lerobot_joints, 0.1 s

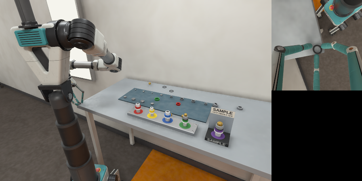R joints 54 8 -89 105 -128 104 164, 284 89 14, 6 -15 -99, -35 92 -17, 28, tips 0 -20 200, 18 10 199, -18 10 200. Torso joints 506. Base. Camera -648 -550 561, 89 18 -42, 16 -98 -8
{"j1.pos": 54.3, "j2.pos": 8.0, "j3.pos": -88.7, "j4.pos": 105.2, "j5.pos": -128.5, "j6.pos": 104.1, "j7.pos": 163.9, "grip.pos": 16, "thumb_x.pos": 0.0, "thumb_y.pos": -20.3, "thumb_z.pos": 199.9, "index_x.pos": 17.5, "index_y.pos": 9.9, "index_z.pos": 199.1, "middle_x.pos": -18.1, "middle_y.pos": 9.7, "middle_z.pos": 200.0, "t1.pos": 505.9, "forward.pos": 0.0, "left.pos": 0.0, "turn_left.pos": 0.0}

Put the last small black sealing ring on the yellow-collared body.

{"j1.pos": 54.2, "j2.pos": 7.7, "j3.pos": -88.7, "j4.pos": 105.0, "j5.pos": -128.6, "j6.pos": 104.1, "j7.pos": 164.0, "grip.pos": 16, "thumb_x.pos": 0.0, "thumb_y.pos": -20.4, "thumb_z.pos": 199.2, "index_x.pos": 17.4, "index_y.pos": 9.9, "index_z.pos": 199.0, "middle_x.pos": -17.7, "middle_y.pos": 9.7, "middle_z.pos": 200.0, "t1.pos": 505.9, "forward.pos": 0.0, "left.pos": 0.1, "turn_left.pos": 0.0}
